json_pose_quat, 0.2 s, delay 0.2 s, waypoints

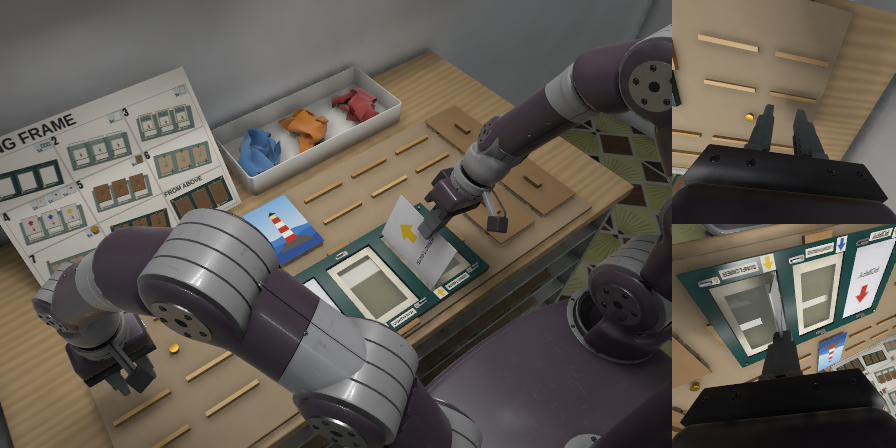R 371 -107 114, 22 34 -92, -3 94 34, 0. L 412 427 112, -1 0 -100, -2 100 0, 30. Base. Camera -20 348 849, 53 -35 -78, -57 -82 -2
{"right": {"position": [0.371, -0.107, 0.114], "rotation": [0.110, 0.005, 0.979, 0.174], "gripper": 0.000}, "left": {"position": [0.412, 0.427, 0.112], "rotation": [0.005, 0.009, -1.000, 0.001], "gripper": 0.030}, "base": [0.000, 0.000, 0.000]}

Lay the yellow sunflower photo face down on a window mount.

{"right": {"position": [0.372, -0.103, 0.108], "rotation": [0.081, 0.010, 0.981, 0.173]}, "left": {"position": [0.411, 0.427, 0.112]}}
